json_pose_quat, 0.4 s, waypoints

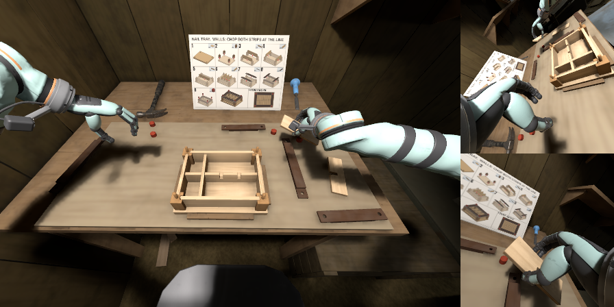R 548 -212 121, 41 20 -89, 86 -40 31, 38, tips 12 13 104, 20 64 105, 5 64 105. L 443 279 181, -1 0 -100, -57 82 0, 40, tips 13 -13 104, 20 -66 105, 6 -66 105. Base. Head 1 42. Camera 153 1 463, 64 1 -77, 1 -100 0
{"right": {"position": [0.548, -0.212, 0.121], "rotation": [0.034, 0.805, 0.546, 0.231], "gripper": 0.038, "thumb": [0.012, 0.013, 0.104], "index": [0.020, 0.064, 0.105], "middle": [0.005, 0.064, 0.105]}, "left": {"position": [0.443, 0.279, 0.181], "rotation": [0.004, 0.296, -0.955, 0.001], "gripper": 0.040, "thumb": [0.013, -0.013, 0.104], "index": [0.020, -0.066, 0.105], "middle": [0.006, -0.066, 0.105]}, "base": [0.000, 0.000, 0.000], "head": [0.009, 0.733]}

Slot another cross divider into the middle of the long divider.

{"right": {"position": [0.531, -0.186, 0.134], "rotation": [0.037, 0.706, 0.651, 0.276], "gripper": 0.024, "thumb": [0.014, 0.038, 0.098], "index": [0.019, 0.050, 0.102], "middle": [0.004, 0.052, 0.102]}, "left": {"position": [0.446, 0.267, 0.183], "rotation": [0.010, 0.280, -0.960, 0.018]}, "head": [0.011, 0.733]}
